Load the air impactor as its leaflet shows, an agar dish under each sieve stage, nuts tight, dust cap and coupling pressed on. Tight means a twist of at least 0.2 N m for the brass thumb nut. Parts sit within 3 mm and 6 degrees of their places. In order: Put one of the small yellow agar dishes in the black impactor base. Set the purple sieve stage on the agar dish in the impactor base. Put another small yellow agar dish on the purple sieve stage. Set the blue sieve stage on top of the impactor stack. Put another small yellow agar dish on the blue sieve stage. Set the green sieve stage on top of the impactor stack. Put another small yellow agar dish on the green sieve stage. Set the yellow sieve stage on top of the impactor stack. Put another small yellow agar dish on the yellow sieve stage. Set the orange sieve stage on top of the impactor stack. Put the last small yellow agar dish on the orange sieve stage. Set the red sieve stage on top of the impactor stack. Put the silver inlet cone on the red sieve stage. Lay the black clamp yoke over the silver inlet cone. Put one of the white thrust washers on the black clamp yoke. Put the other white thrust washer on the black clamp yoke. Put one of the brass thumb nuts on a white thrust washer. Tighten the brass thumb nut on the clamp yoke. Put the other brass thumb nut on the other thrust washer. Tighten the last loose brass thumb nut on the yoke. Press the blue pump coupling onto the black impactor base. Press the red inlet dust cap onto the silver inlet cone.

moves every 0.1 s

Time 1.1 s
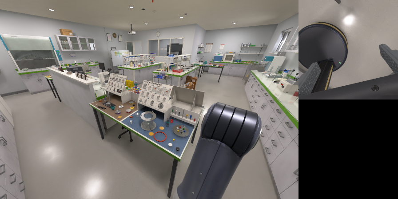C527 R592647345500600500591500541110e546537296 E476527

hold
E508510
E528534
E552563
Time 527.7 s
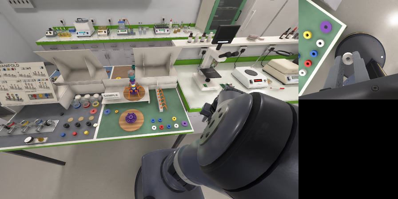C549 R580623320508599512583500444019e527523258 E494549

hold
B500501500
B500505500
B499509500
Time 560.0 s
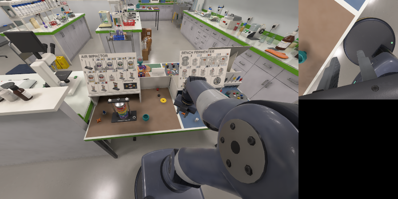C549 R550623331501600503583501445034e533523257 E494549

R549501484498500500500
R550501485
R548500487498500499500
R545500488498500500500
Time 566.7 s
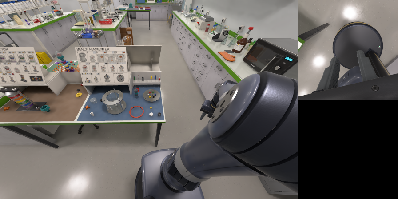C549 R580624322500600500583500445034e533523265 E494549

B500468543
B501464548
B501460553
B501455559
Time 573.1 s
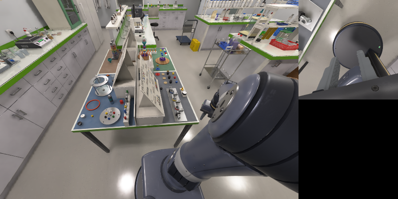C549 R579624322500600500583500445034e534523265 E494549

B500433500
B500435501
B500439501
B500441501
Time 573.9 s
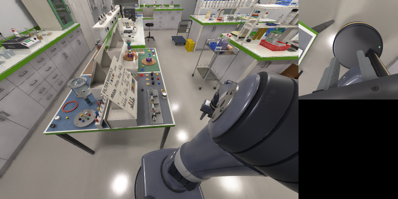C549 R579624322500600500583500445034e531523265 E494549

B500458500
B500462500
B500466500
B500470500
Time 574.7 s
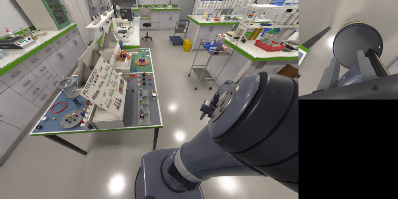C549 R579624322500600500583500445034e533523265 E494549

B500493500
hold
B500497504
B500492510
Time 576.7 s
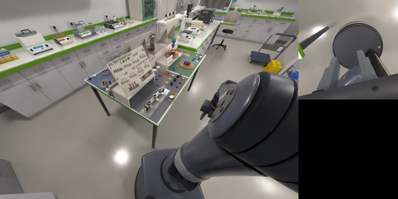C549 R579624322500600500583500445034e531523265 E494549

B506439584
B507437585
B506438583
B506439583
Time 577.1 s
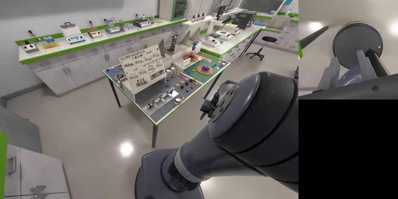C549 R579624322500600500583500445034e531523265 E494549

B506439583
B506441581
B505444576
B505446573
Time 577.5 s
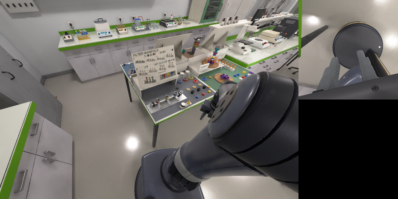C549 R579624323500600500583500445034e531523265 E494549

B505448570
B504452566
B503454562
B503458556
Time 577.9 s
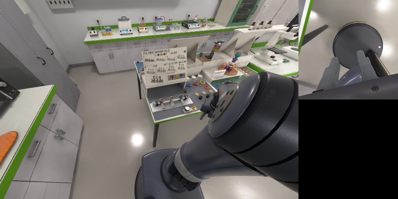C549 R579624323500600500583500445034e532523265 E494549

B503462551
B503466547
B502470541
B501474535
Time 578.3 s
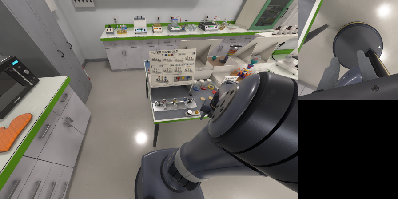C549 R579624322500600500583500445034e532523265 E494549

B501480527
B501485521
B500489515
B500494508
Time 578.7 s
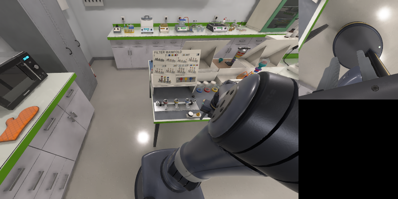C549 R579624322500600500583500445034e533523265 E494549

hold
hold
hold
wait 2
B501495500
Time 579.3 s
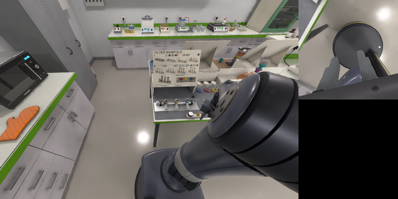C549 R579624322500600500583500445034e534523265 E494549

B502487499
B503478498
B505470497
B507462497
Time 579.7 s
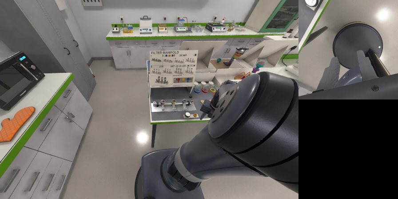C549 R580624323500600500583500445034e534523265 E494549

B508453497
B508447496
B509442495
B510437495
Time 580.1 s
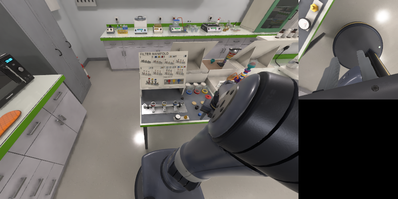C549 R580624323500600500583500445034e534523265 E494549

B511434495
B511433494
B511431494
B510432495
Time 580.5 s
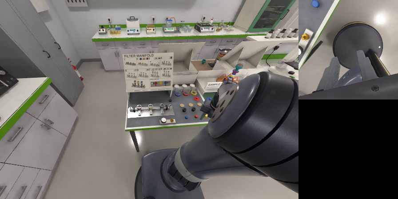C549 R579624322500600500583500445034e534523265 E494549

B510433495
B510437495
B510440495
B509447496
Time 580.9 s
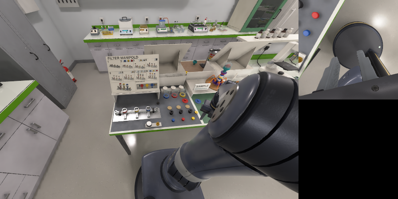C549 R579624322500600500583500445034e533523265 E494549

B508452496
B506460496
B505467497
B504476498
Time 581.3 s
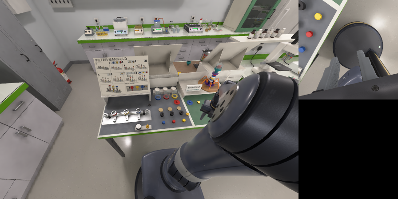C549 R579624322500600500583500445034e535523266 E494549

B502485499
hold
hold
hold
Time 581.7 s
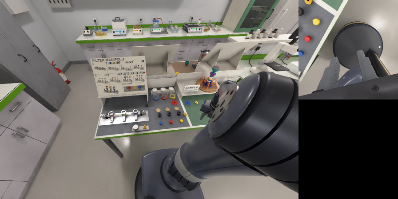C549 R579624322500600500583500445034e534523265 E494549

hold
hold
R505505511500496500500
R510511524500492500500
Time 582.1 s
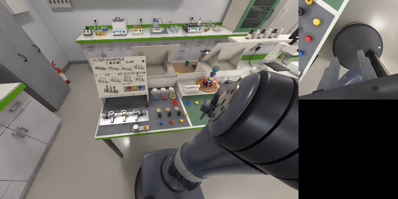C549 R580624324500600500585500447034e535523267 E494549

R515516536500488500500
R518518543500485500500
R519520546500483500500
R519521547501483500505
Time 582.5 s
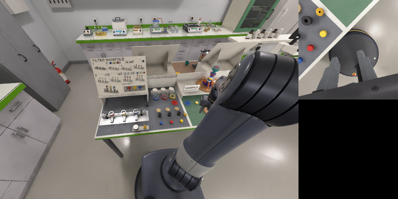C549 R587632341500600500594500466034e548526285 E494549

R519520546501483500500
R519520545500483500500
R519520545500483500500
R519520545501484499500
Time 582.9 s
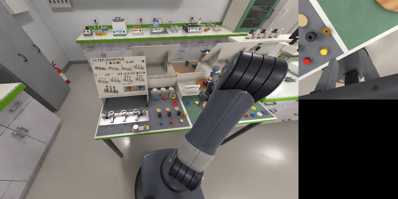C549 R596641361499600499600501491039e559534303 E494549

R519519544501484499500
R519519545501483500500
R520520544501483500500
R521521544501483500500
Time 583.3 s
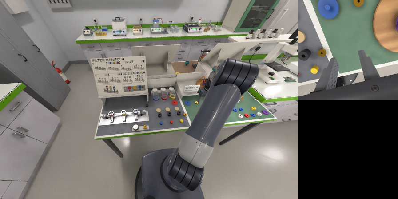C549 R604650381500600500599501516039e567547319 E494549

R519522542501483500500
R516524540501483499500
R513529534501483499500
R511533527501484500500
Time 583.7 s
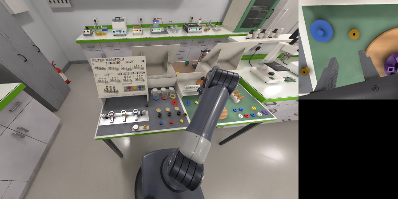C549 R611661398500600500591500540039e573565333 E494549

R507529516500489500500
R503522507500492499500
R501511501501496499500
hold
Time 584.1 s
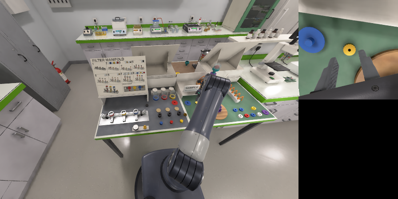C549 R613671403500600499586500552039e576574337 E494549

hold
hold
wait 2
R499499498
R499498498
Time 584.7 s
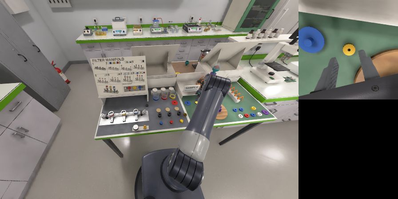C549 R613671402500600500586500551039e576574337 E494549

hold
hold
hold
R500510499
R501520499
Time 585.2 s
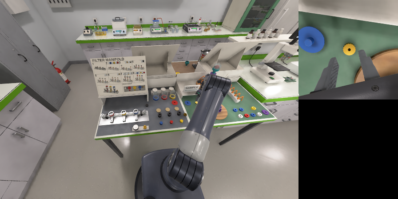C549 R613673402500600500586500551039e576574338 E494549

R501522499
R501519499
R501517499
R500515499
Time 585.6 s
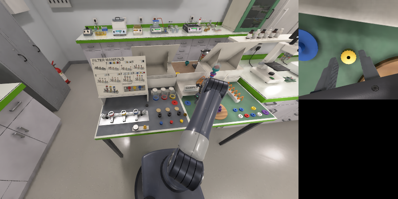C549 R614682402500600500586500551039e577580339 E494549

R500508500
hold
hold
R499498499500499500478
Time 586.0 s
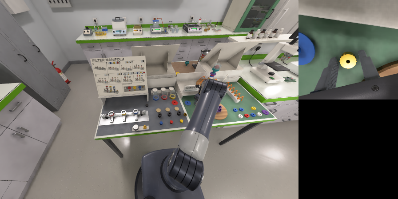C549 R614684402500600500586500551039e578581340 E494549

hold
hold
R500499499
hold
hold
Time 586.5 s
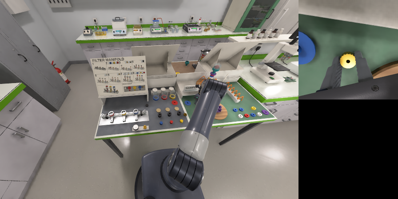C549 R614684402500600500585500552026e578581340 E494549

R499487499
R499475499
R499471499
R499476498
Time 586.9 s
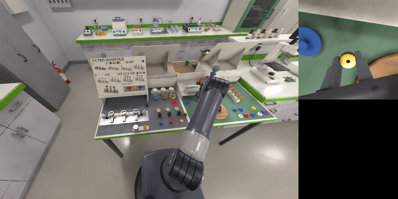C549 R614675402500600500585500552026e577576338 E494549

R499485498
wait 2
R500499500
hold
R500492498
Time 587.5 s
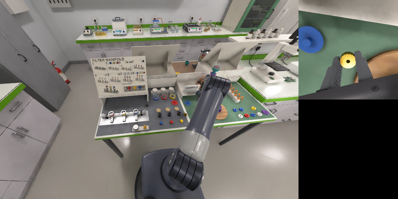C549 R614673402500600500585500552026e576575337 E494549

R500480497
R497468490
R492461478
R488462466
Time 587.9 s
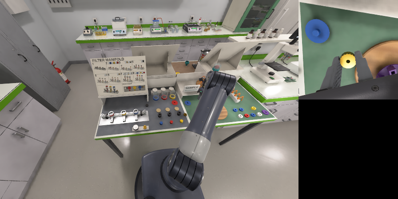C549 R612661398500600500585500552026e574564332 E494549

R484468459
R482474455
R480476451
R480477451
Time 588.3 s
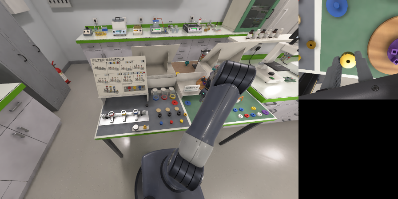C549 R605649379500600500585499552026e567545318 E494549

R479478452
R479480452
R480481452
R481481451
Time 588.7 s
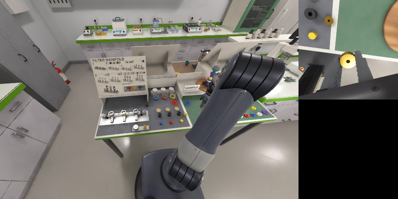C549 R596640358500600501585499552026e558533301 E494549

R480480452
R479479452
R479479453
R480480454
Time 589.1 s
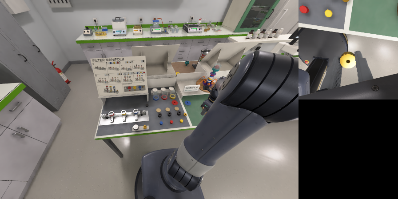C549 R587631338500600500585499552026e546525282 E494549

R482480455
R486483463
R489488473
R494493484
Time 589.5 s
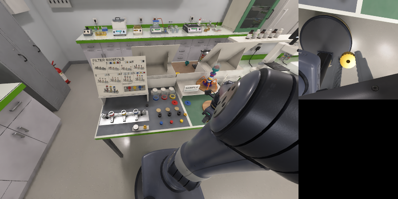C549 R580624322500600500585499552026e534523266 E494549

R498497493
hold
hold
hold
hold
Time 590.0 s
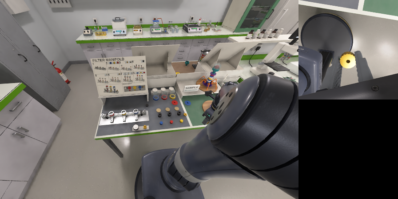C549 R580624320500600500585500552026e533523264 E494549

hold
R501500501
hold
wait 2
B500502500
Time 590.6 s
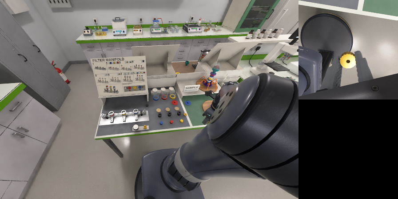C549 R580624320500600500585500552026e533523265 E494549

B499507500
B497515500
B496523500
B494531500
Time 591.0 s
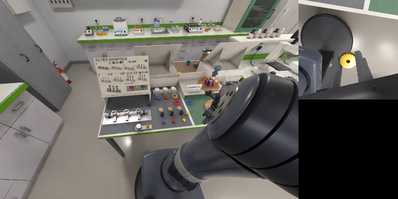C549 R580624320500600500585500552026e534523265 E494549

B493538500
B492545501
B491551501
B490555500
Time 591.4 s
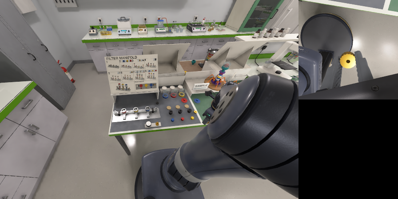C549 R580624320500600500585500552026e533523265 E494549

B489560500
B489564501
B488567501
B488569500
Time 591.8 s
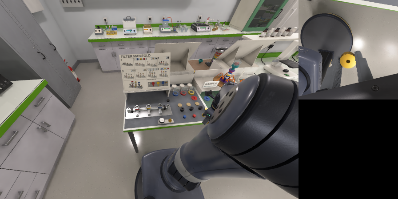C549 R580624320500600500585500552026e537523266 E494549

B488570500
B488571501
B487569501
B488566500
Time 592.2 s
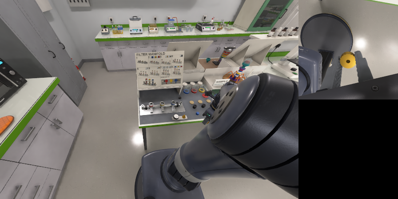C549 R580624320500600500585500552026e537523266 E494549

B489564500
R501500501 B489561501
B490556501
B491551500
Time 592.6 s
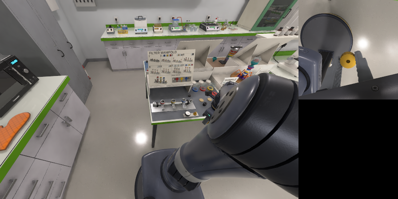C549 R580624321500600500585500552026e536523266 E494549

B492546500
B493538501
B494532501
B495524500
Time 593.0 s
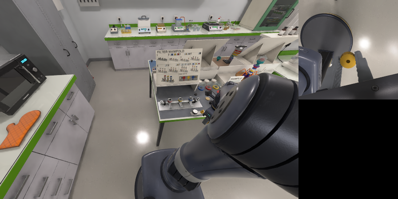C549 R580624321500600500585500552026e535523265 E494549

B497516500
B499508500
B500504498
B500505493
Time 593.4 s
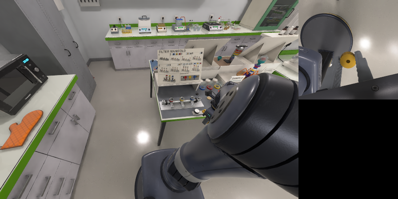C549 R580624321500600500585500552026e533523265 E494549

B500510486
B500516480
B500521473
B500526466
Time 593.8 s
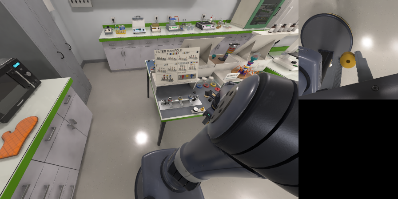C549 R580624321500600500585500552026e534523265 E494549

B500531459
B501535454
B501539448
B501544442
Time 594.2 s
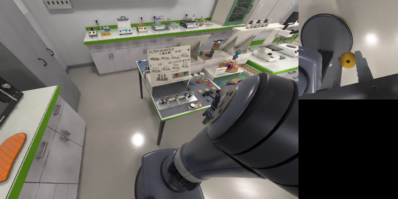C549 R580624321500600500585500552026e535523265 E494549

B502548437
B502552433
B502554429
B502557426
